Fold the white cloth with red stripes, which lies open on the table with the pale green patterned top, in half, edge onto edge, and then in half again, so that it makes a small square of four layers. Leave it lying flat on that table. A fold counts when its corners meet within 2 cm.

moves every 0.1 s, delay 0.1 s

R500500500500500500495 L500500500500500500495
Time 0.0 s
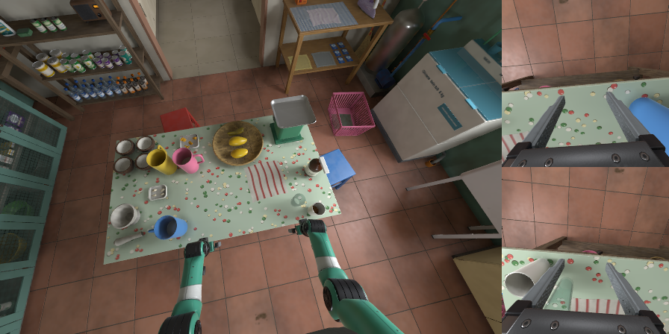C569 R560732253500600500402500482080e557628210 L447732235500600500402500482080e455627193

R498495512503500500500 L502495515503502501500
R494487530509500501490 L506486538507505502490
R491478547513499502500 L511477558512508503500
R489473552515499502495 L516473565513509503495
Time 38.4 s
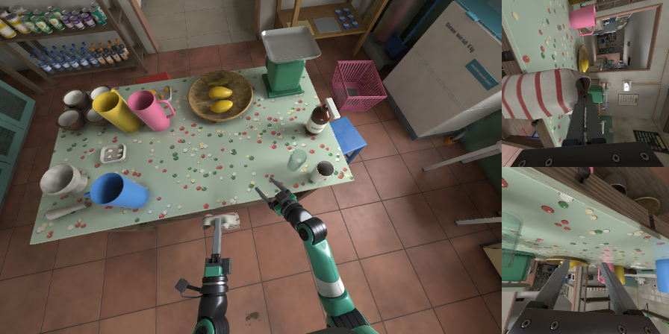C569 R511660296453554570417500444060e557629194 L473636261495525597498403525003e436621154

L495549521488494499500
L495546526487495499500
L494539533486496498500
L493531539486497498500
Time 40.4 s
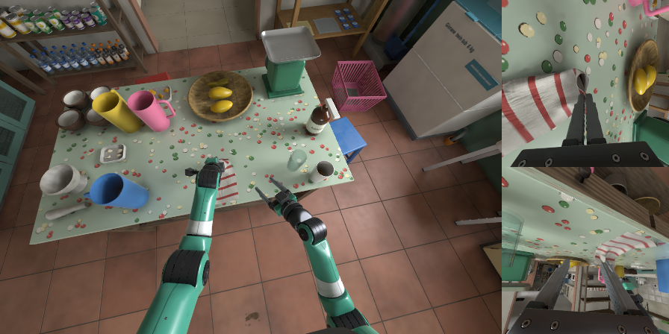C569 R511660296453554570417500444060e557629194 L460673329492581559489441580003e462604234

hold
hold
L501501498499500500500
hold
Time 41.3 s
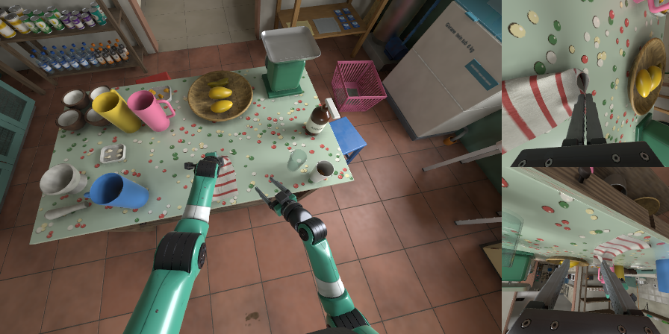C569 R511660296453554570417500444060e557629194 L460673330492583556489444582003e462597240

L504500481510499501500
L505499476512498502500
L506497471515498503500
L508497465517497503500
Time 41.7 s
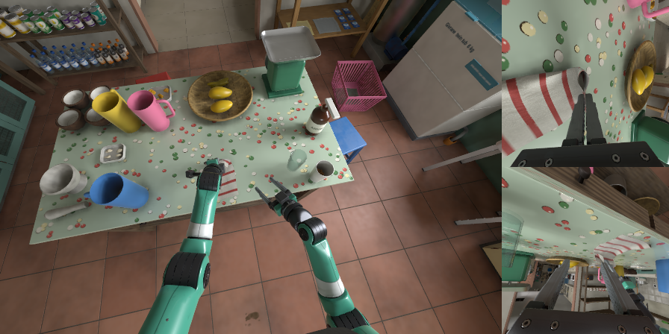C569 R511660296452554570417500444060e557629194 L461672325491576564489436576003e462611227

L509499461519497503500
L508501461519497503500
L508503462519497504500
L508506463518497504500
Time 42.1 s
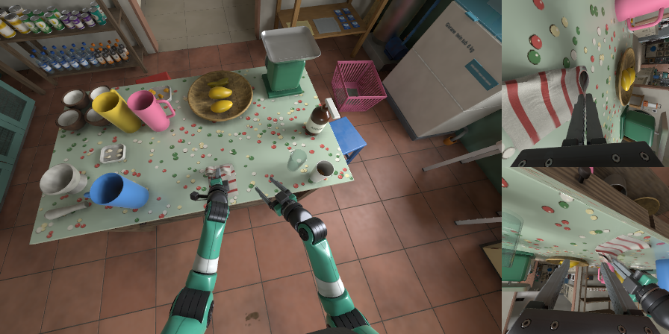C569 R511660296452554570417500444060e557629194 L464672312485561578489421560003e463624205

L509508464518498504500
L508508466517498504500
L508508468517498504500
L507505475514499503500
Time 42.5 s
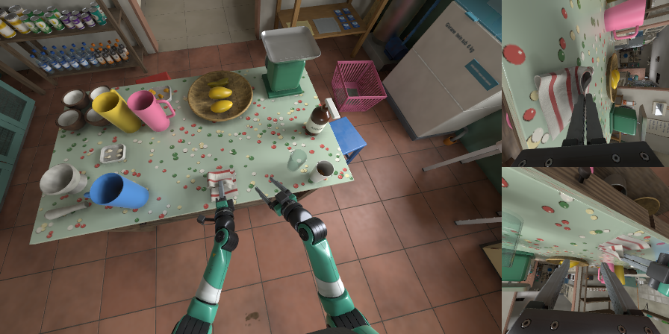C569 R511660296453554570417500444060e557629194 L466674299480542588491409541003e462628190

L505502486510500502500
hold
hold
hold
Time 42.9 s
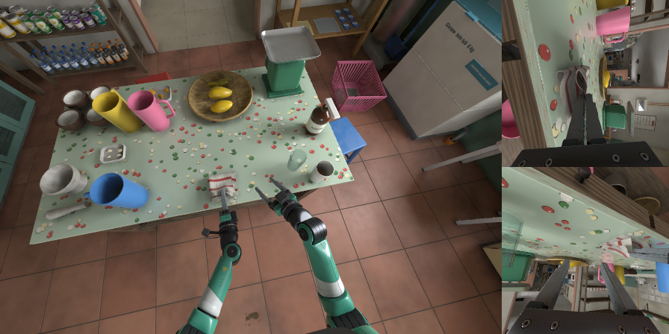C569 R511660296453554570417500444060e557629194 L468676292478530593494405529003e461628185

hold
hold
L505498498
L510497496501501500500
L512499495
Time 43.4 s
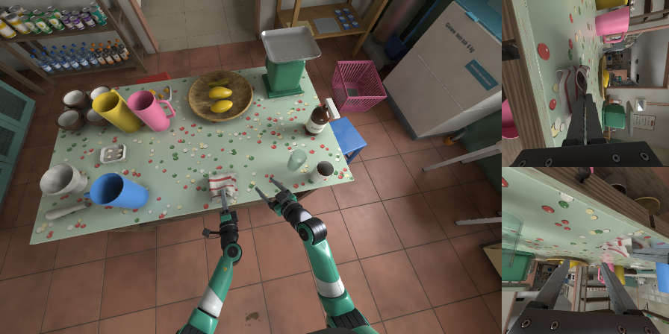C569 R511660296453554570417500444060e557629194 L469675292478529593494404529003e461628186

L510502495502501500500
L504506495
L498511495
L493514496
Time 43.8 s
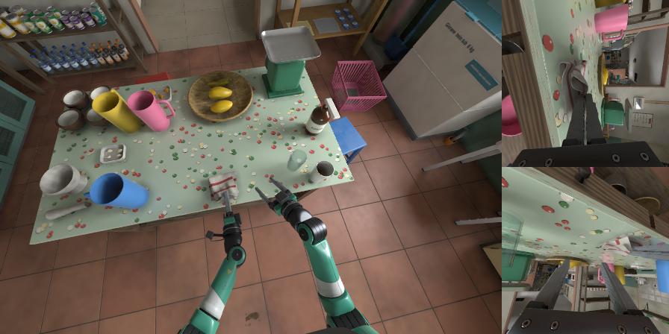C569 R511660296453554570417500444060e557629194 L472676290479528594494404527003e462628185

L491514497
L494510498
hold
hold
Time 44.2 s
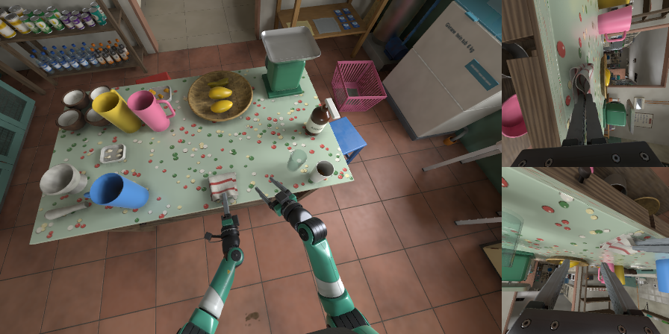C569 R511660296453554570417500444060e557629194 L469681289479528594494404527003e462628186

hold
L499498501500500500513
L499496501
L499494501
L500496499
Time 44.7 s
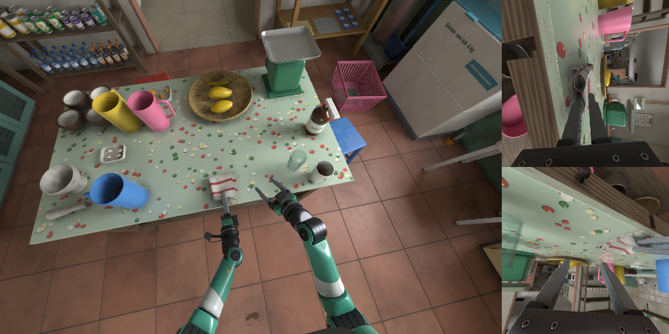C569 R511660296453554570417500444060e557629194 L469680290479528594494404527015e462628186

L502496493500501500500
L504496484
L506496474500502500500
L505495468500502500504
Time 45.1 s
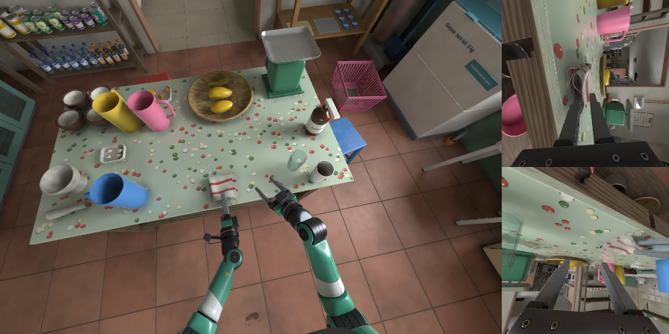C569 R511660296453554570417500444060e557629194 L470678288480528594494404527016e460629183

L501492464501503500500
L494488461501503500509
L489484458500503500500
L486483458500503500500
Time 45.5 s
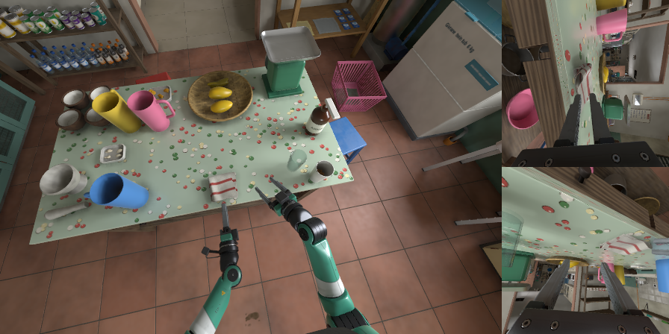C569 R511660296452554570417500444060e557629194 L470676275483528595495404527016e454628172

L490487471
L495493486
hold
hold
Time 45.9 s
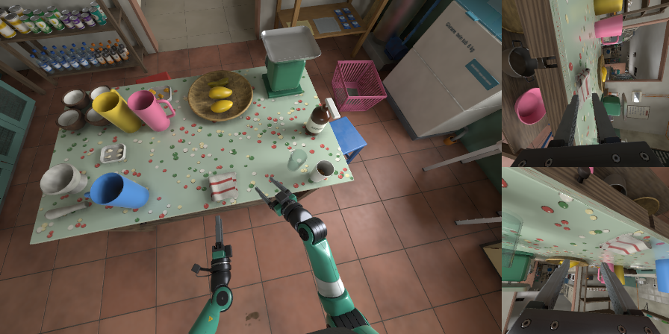C569 R511660296452554570417500444060e557629194 L466671264485528595496404528025e446626161

hold
hold
hold
hold
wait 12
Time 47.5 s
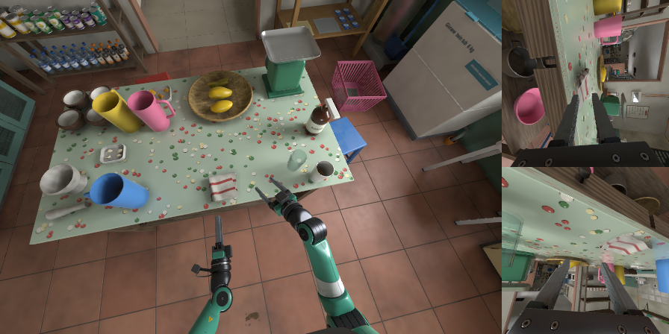C569 R511660296453554570417500444060e557629194 L466671264485528595496404527025e445626161

done
